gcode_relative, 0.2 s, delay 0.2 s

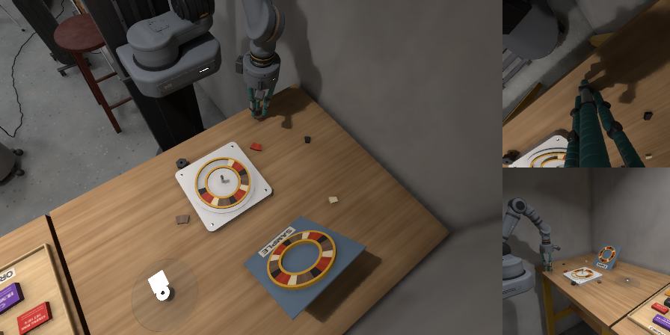R 353 189 30, 0 0 -100, -7 100 0, 26. Base. Camera 785 -159 681, -37 28 -89, 57 82 2

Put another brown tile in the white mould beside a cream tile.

G91 G1 X3.9 Y-8.6 Z7.2 A-0.5 B-0.1 C13.6 S21.7
